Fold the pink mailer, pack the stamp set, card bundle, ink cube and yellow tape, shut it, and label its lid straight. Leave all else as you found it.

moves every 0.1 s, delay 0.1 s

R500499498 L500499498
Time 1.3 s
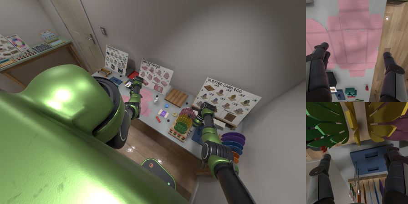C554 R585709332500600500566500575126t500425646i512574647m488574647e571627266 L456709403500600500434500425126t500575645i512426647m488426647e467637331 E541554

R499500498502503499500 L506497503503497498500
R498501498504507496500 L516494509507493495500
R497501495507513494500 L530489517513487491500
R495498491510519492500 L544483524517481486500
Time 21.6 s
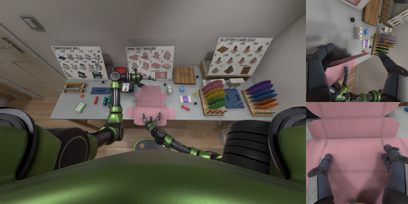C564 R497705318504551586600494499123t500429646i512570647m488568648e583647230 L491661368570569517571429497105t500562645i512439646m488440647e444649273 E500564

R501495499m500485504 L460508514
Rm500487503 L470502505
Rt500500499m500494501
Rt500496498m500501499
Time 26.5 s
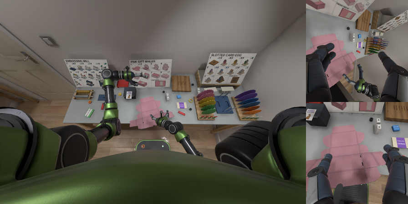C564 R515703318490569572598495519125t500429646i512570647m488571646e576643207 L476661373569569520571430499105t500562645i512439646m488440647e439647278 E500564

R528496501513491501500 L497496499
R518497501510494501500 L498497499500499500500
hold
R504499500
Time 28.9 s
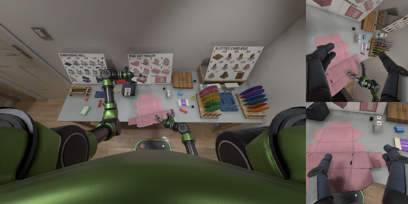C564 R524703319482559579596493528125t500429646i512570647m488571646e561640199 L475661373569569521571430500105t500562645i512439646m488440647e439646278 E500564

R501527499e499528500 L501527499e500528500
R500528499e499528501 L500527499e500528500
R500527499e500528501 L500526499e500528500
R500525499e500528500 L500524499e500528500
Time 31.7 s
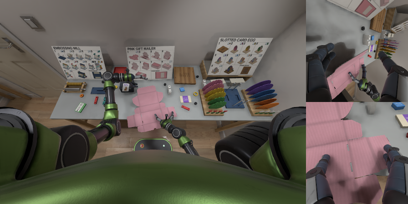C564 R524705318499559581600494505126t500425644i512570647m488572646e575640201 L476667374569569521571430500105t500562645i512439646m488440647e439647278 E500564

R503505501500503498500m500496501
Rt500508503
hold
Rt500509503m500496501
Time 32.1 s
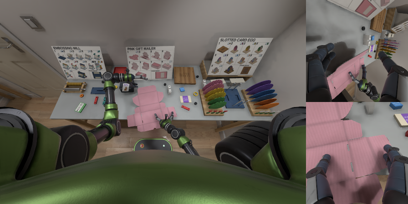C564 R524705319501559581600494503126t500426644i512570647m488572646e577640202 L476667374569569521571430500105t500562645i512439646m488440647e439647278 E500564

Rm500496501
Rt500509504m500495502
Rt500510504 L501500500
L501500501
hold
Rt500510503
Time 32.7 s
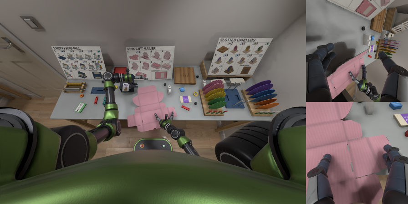C564 R524705319501559581600494503126t500427645i512570647m488571647e577640203 L476667374569569521571430500105t500562645i512439646m488440647e439647278 E500564

hold
Rt500510503m500495501
R503506500
R503503500
R503499500
R500495500498500498500
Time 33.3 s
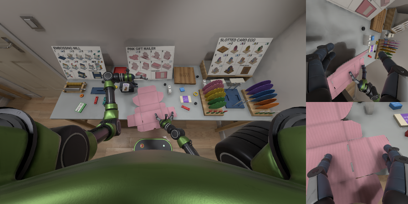C564 R524705319502559581600494502124t500429646i512570647m488570647e578640203 L476667374569569521571430500105t500562645i512439646m488440647e439647278 E500564

R494494501496500499500m500499501
R484494502492499499500t500503501m500502500
R475494503488499500500t500495498m500503499
R467496503487499500500t500492498
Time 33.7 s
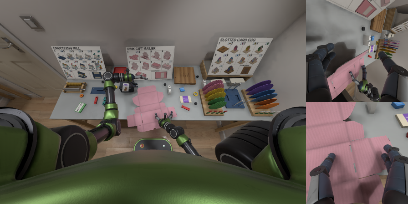C564 R521704319502563577600493504116t500436648i512570647m488568648e578640204 L476667374569569521571430500105t500562645i512439646m488440647e439647278 E500564

R464497504490499500500t500493498m500502499
R461500504 L500500499
R458501503
R460501504500500501500
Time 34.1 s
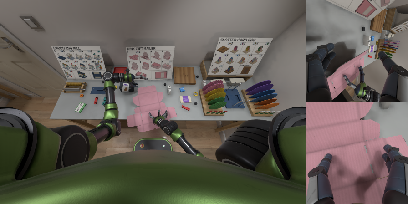C564 R509703320501571570600493505124t500429646i512570647m488570647e579645214 L476667374569569521571430500105t500562645i512439646m488440647e439647277 E500564

R467501505502500501500
R478501509503500501500
R489502515504500500500
R496502519504500500500
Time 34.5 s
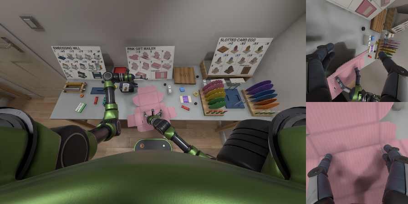C564 R499704322501570572600494505125t500429646i512570647m488571646e577648223 L476667374569569521571430500105t500562645i512439646m488440647e439647277 E500564

R499501521504500500500
R499500520503500500500
R499500520503500500500
R499500517503500500500
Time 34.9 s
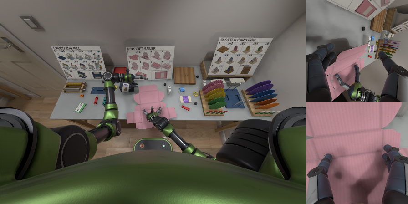C564 R498704330501567574600494505125t500428646i512570647m488571646e573649226 L476667374569569521571430500105t500562645i512439646m488440647e439647277 E500564

R500500513
R500500509502500500500
hold
R501500496502500500500
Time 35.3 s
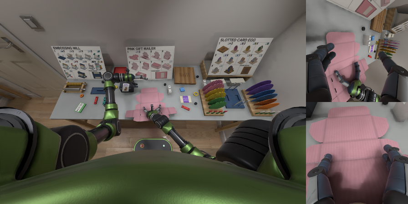C564 R498704334501565576600493505125t500428646i512570647m488571646e570650227 L476667374569569521571430500105t500562645i512439646m488440647e439647277 E500564

R501498484503500500500
R502498472505500500500
R502499463507500500500
R504500459508500500500
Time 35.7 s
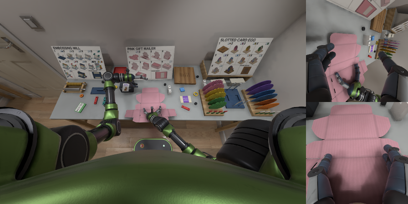C564 R499704329501562578600493504125t500428646i512570647m488571646e573649226 L476667374569569521571430500105t500562645i512439646m488440647e439647277 E500564

R504500459508500500500
R504501464508500501500
R502503475506500501500
R501506485505499501500
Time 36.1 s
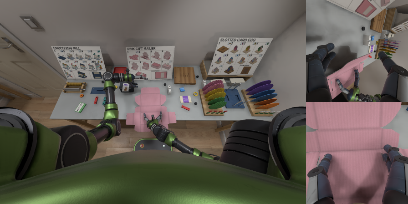C564 R500704317501555583600493503125t500428646i512570647m488571646e584646225 L476667374569569521571430500105t500562645i512439646m488440647e439647277 E500564

R499509493
R499510496
hold
Rt500498499
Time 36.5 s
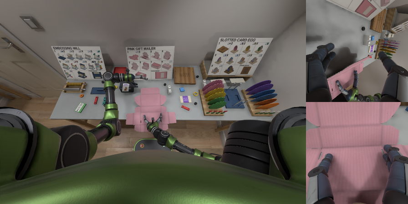C564 R499705315500551586600494504124t500430646i512570647m488572646e587646226 L476667374569569521571430500105t500562645i512439646m488440647e439647277 E500564

Rm500498501
Rt500496498
Rt500495498m500497501
L500500498
R502508498t500494498m500496502 L502507485500498499500
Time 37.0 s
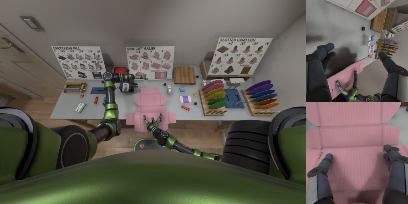C564 R499705315499551586600494504123t500431646i512570647m488573646e587646227 L476668374569569521571430500105t500562645i512439646m488440647e439647278 E500564

L505517469500496499500
Rt500493498m500496502 L513518467
R502509498m500495502 L523512476
L531503489
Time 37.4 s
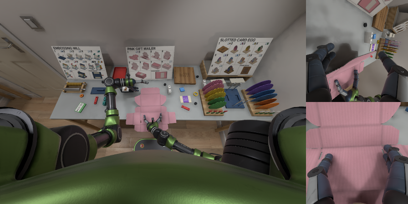C564 R499705315500551586600494504124t500430646i512570647m488572647e587646227 L478672366569569523570429502105t500562645i512439646m488440647e441650269 E500564

R502510499t500494497 L533498495
Rt500494497m500495501 L525490491
L514480482
Rt500494498 L506469469
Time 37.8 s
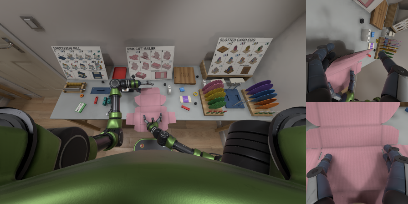C564 R499705315500551586600494504125t500429645i512570647m488572646e586646227 L488671363568569523571429503105t500562645i512439646m488439647e443651265 E500564

Rm500494502 L502463459
Rt500493498 L501463453
L500467452
L500474452
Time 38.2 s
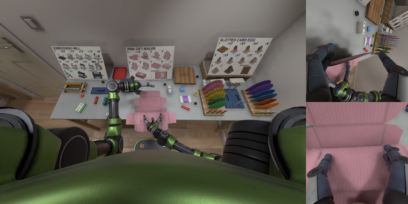C564 R499705315500551586600494504125t500428646i512570647m488572646e586646227 L489660351568569523571429503106t500562645i512439646m488439647e444653255 E500564

Rm500494502 L501480451
L502486450
L504490449
Rm500493502 L505498449499501500500
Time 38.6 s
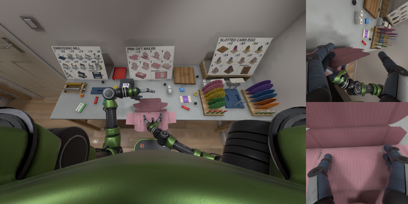C564 R499705315500551586600494504126t500428646i512570647m488572646e586646227 L489653334568569524571429502106t500562645i512439646m488439647e445653241 E500564

L507507451497503500500
L511523461495505499500
Rt500495498m500493503 L514538475494507499500
L517548490493507499500
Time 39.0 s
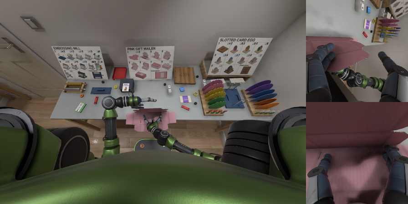C564 R499705315500551586600494504126t500427646i512570647m488571646e586646227 L492656320569570519571429502106t500562645i512439646m488439647e446651226 E500564

L517552502492507499500
L517548508493506500500
L516542511
Rt500496497 L513533509498503500500
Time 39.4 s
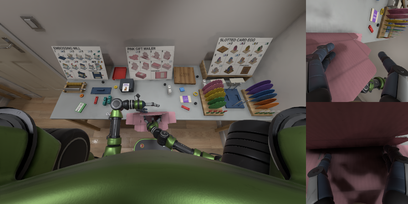C564 R499705315500551586600494504126t500427646i512570647m488571647e586646227 L498673319571570508570429503105t500562645i512439646m488439647e445651227 E500564

Rm500492502 L509526506
Rt500496498 L505517504
hold
Lm500499499
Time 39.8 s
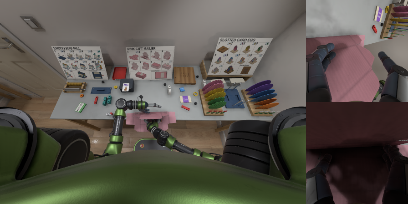C564 R499705315500551586600494503126t500427645i512570647m488572646e586646227 L501681321571570506570429502105t500562645i512439646m488440647e444652231 E500564

hold
Rt500497499
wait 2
Rm500491503
Rt500497500
L498500500m500498500
hold
Rt500497499m500490503
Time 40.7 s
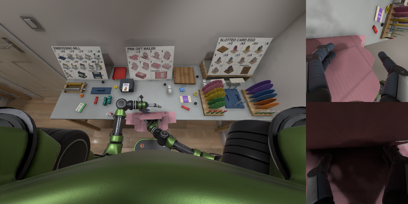C564 R499705315500551586600494504126t500428646i512570647m488571646e586646227 L501681321571570506570429502105t500562645i512439646m488440646e444652232 E500564

Lm500498500
Rt500498499
hold
Lm500498500
Rt500498499 L497493499
L491473495500499500500
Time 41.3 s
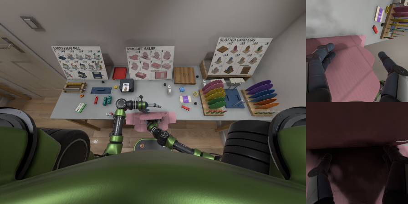C564 R499705315500551586600494504126t500428646i512570647m488572646e586646227 L501681321571570506570429502106t500562645i512439646m488439647e444652232 E500564

Rm500489503 L485454492501498500500m500499500
Rt500498499 L480441491504495500500
L479440497507493500500
L479446509508492500500
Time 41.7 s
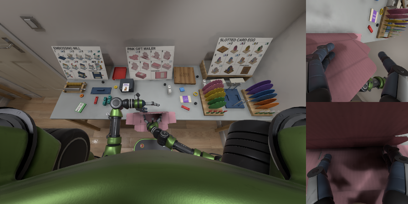C564 R499705315500551586600494504126t500428645i512570647m488572646e586646227 L496667319570570510570429502106t500562645i512439646m488438647e445652228 E500564

L482458527508493500500m500501500
Rt500499499 L487474547506494500500
Rm500488503 L491490562504496500500
L493503568
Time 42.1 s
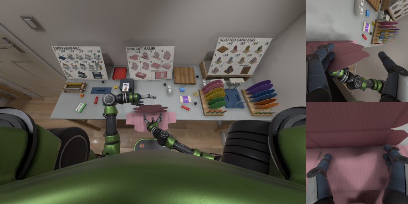C564 R499705315500551586600494504126t500428645i512570647m488571646e586646228 L491654329569569522570429502106t500562645i512439646m488439647e446652232 E500564

L493513567
Rt500499500 L494523564
L492530558
L485533549
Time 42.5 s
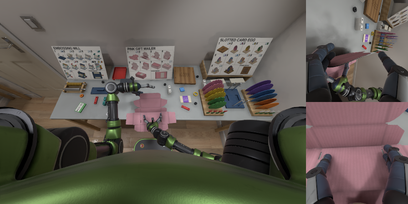C564 R499705315500551586600494504126t500428645i512570647m488572646e586646227 L489658350569569523570429502106t500562645i512439646m488439647e444653251 E500564

Rm500487503 L471530537
L450521524
Rt500500501 L443512513
Rm500487504 L456505505
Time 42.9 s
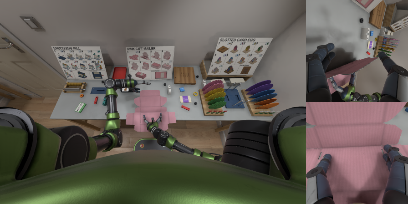C564 R499705315500551586600494504126t500427645i512570647m488571646e586646227 L478667362569569523570429502106t500562645i512439646m488439647e442651264 E500564

L477502502
hold
Rm500486504
hold
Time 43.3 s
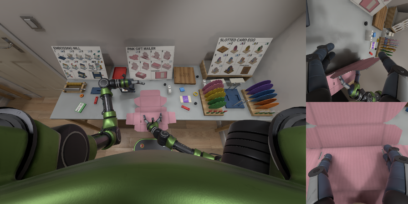C564 R499705315499551586600494504126t500428646i512570647m488572646e587646227 L470668363569569523570429502106t500562645i512439646m488439647e440650266 E500564

Rt500500499m500486504 L498499499
R501506499m500485504 L485492493
R501501499 L469483485t500498500i500502500m500502500
R499499503497500499500 L461479476t500496501i500503501
R496497509496500499500 L462482471t500498500i500502500
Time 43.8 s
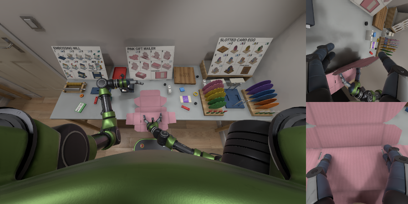C564 R499705315500551586600494504126t500427645i512570647m488571646e587646227 L467666361569569523570429502105t500561645i512439646m488439647e439651265 E500564

R493497519493500499500t500502501 L474490469501500502500t500496500i500505500m500505500
R493497527491499500500m500495502 L486498470502500505500t500494500i500507500m500508500
R496498532490499500500t500501501m500500501 L496507470504501508500t500497500i500503500m500503500
R500498534490499501500m500504499 L501513470506501510500t500487501i500509501m500509501
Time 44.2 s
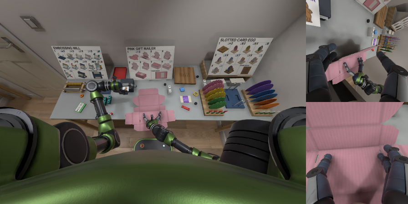C564 R498705320501557582600492504119t500428645i512570647m488559650e582647226 L457662352567570524572430502095t500556646i512445647m488444647e439652260 E500564

R503498535491500501500m500505499 L503517469507501512500t500496500i500505500m500506500
R505498534492500501500m500507498 L503520468508502513500t500490500i500511500m500512500
R504498532494500501500m500507498 L505524464509502512500t500497499i500503500m500503500
R502498529495500500500m500507498 L508528460510503511500t500486499i500511500m500510500
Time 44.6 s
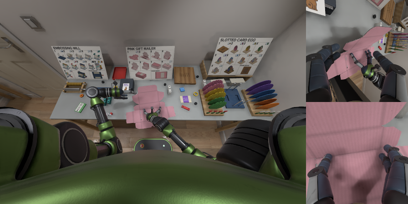C564 R499704331501566575600494505121t500429646i512570647m488564649e572650226 L457667342558576529580440496078t500548646i512452647m488453647e443653249 E500564

R501498524496500500500 L512532459510504509500t500497500i500504500m500504500
R500498518m500503499 L515533461509505508500t500490499i500509499m500509499
R501499511m500501499 L513526472506504505500t500503500i500500499m500500499
L508515483i500499500m500499500
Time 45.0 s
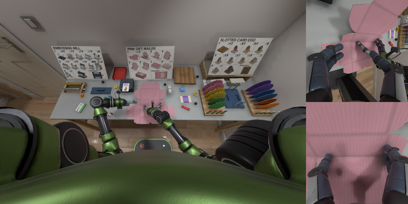C564 R499704340500569572600494505124t500429646i512570647m488570647e566651230 L460677330551578536586450487061t500539646i512460647m488460647e450652234 E500564

R500498499
R500495494
R500495493 Li500499500m500499500
hold
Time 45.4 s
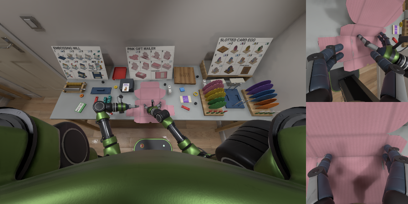C564 R499703340500570572600494505125t500429646i512570647m488570647e565651231 L462681326550578537587453484065t500542646i512460647m488460647e452651229 E500564

R500498497
hold
hold
hold
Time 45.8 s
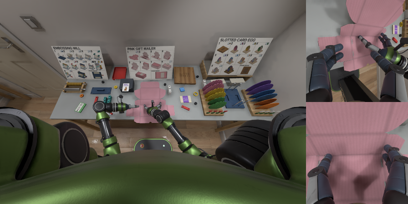C564 R499703339501570572600494505125t500429646i512570647m488570647e566651230 L462681326550578537586452484066t500542646i512459647m488459647e452651229 E500564

hold
hold
hold
L501500499
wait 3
R501498499 L500498499
R501493499e500494500 L500493499e500494499
R501486499e500486500 L500485499e500486499
R500477499e500478500 L500476499e500478499
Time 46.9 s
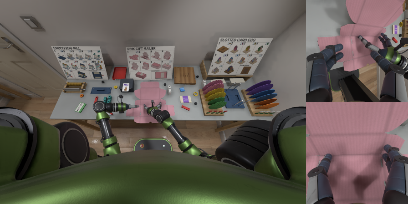C564 R499702339500570572600494505125t500429646i512570647m488570647e566651230 L462681326550579537586452484066t500542646i512459647m488459647e452651229 E500564

R500469499e500474500 L500469499e500474500
R500467499e500473500 L500467499e500473500
R500469499e500473500 L500469499e500473500
R500472499e500473501 L501472499e500473499
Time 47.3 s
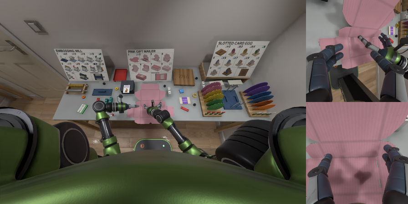C564 R499701339500570572600494505125t500429646i512570647m488570647e566651230 L462679326550578537587452484066t500542646i512459647m488459647e452651229 E500564

R500473500e499473501 L501473499e500473499
R500473500e499473501 L501474499e500473499
R500472500e500473500 L500473499e500473500
R500473499e500473500 L500474499e500473500
